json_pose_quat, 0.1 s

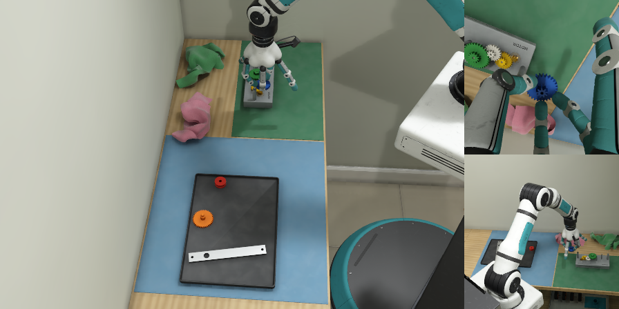R 620 100 146, 0 0 -100, -1 100 0, 28, tips 0 -23 147, 93 -30 144, 13 19 147, -13 17 147, -99 -33 140. Camera -72 1106 1307, 40 -49 -78, -80 -60 -3
{"arm": {"position": [0.620, 0.100, 0.146], "rotation": [0.001, 0.003, -1.000, 0.000], "gripper": 0.028, "thumb": [0.000, -0.023, 0.147], "index": [0.093, -0.030, 0.144], "middle": [0.013, 0.019, 0.147], "ring": [-0.013, 0.017, 0.147], "little": [-0.099, -0.033, 0.140]}}

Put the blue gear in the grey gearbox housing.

{"arm": {"position": [0.642, 0.070, 0.146], "rotation": [-0.001, -0.002, -1.000, -0.001], "gripper": 0.014, "thumb": [0.000, -0.011, 0.141], "middle": [0.007, 0.009, 0.142], "ring": [-0.007, 0.010, 0.142]}}
